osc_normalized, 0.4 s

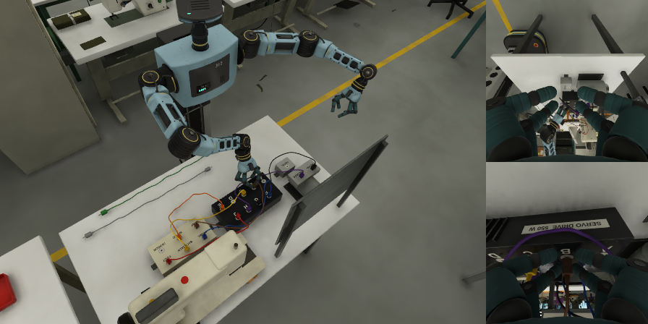R 469 -24 84, 52 -5 -85, 9 100 1, 20, tips 19 -19 109, 19 18 108, -19 13 129, -19 -13 129. L 479 488 254, 0 -50 -87, 100 -1 1, 24, tips 19 20 109, 19 -20 109, -19 -21 131, -19 21 131. Base. Camera 954 -541 1306, -41 38 -83, 61 79 6

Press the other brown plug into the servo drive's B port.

[0.003, 0.003, -0.016, 0.000, 0.000, 0.000, 0.63, 0.000, 0.000, 0.000, 0.000, 0.000, 0.000, 0.000, 0.000, 0.000, 0.000, 0.000, 0.000, 0.002, -0.001, -0.001, 0.000, 0.000, 0.000, 0.58, 0.000, 0.000, 0.000, 0.000, 0.000, 0.000, 0.000, 0.000, 0.000, 0.000, 0.000, 0.000, 0.000, 0.000, 0.000]
